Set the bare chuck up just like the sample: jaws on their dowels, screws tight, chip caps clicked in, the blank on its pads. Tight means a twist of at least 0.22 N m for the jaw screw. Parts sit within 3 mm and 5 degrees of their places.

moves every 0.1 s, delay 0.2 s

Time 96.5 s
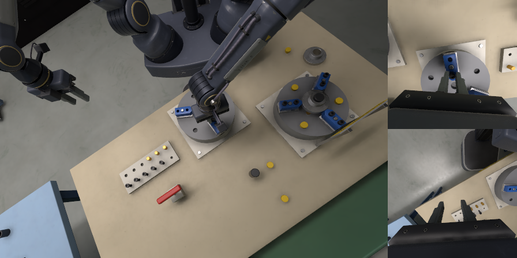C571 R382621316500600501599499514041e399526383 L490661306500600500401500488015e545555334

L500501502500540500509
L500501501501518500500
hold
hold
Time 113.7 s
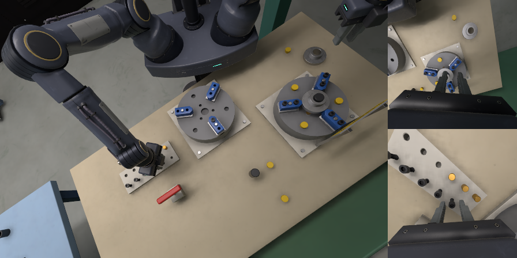C571 R434680270499600501519500598034e406563313 L584621345499600500599501514024e551526407

hold
L499500501
R499499501
L499500501
hold
hold
R500499501500500500466
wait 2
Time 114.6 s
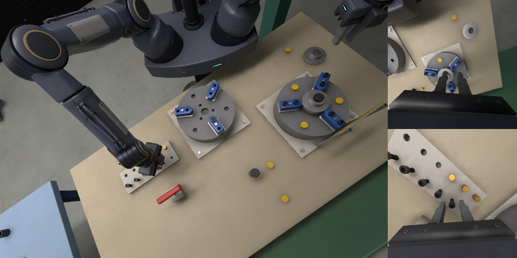C571 R434680270499600501519499598034e406563313 L583621345500600500599500514024e551526407

hold
hold
hold
hold
hold
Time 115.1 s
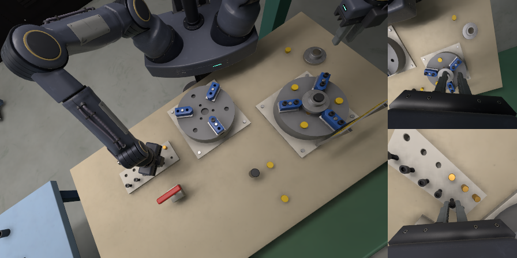C571 R434680270499600501519499598015e406563313 L583621345500600500599500514024e551526407

R499494501500499500500
R500483501500498499500
R505472503500488499500 L499499501
R514466507500473500500
R525469512500460500500
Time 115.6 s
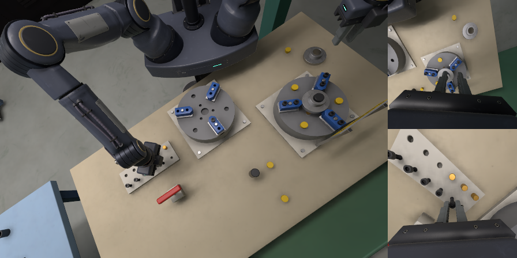C571 R435674270500600501512499599015e404560316 L583621345500600500599500514024e551526407

R534476517500455499500
R539480519500453499500
R540481520500452499500
R540482520500452500500
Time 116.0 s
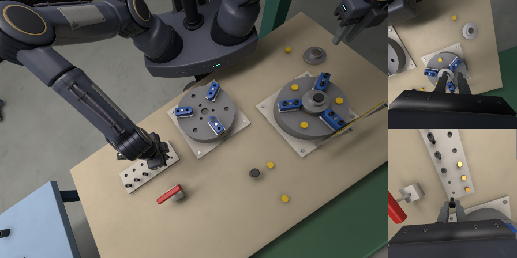C571 R447664276500600501453499588015e405555319 L583621345500600500599500514024e551526407

R540483520500453499500
R541483520500453499500
R540482520499453499500
R540482520499453499500e511505494
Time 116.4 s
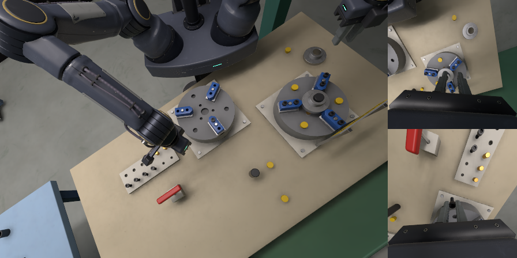C571 R464656284500600501408499538015e409554319 L583621345500600500599500514024e551526407

R540482520500452499500
R539483519500453499500
R540482519500453499500
R537489519500455499500
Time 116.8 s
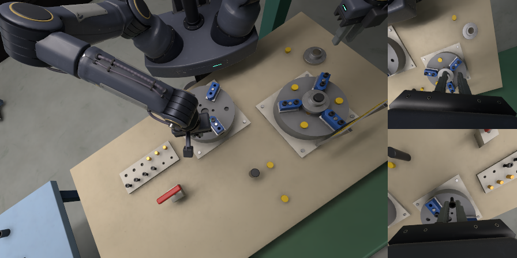C571 R481649292500600500404500471015e415556316 L583621345500600500599500514024e551526407

R532500516499458499500
R521510511499468500500
R509515506500482500500
R501513502500493499500
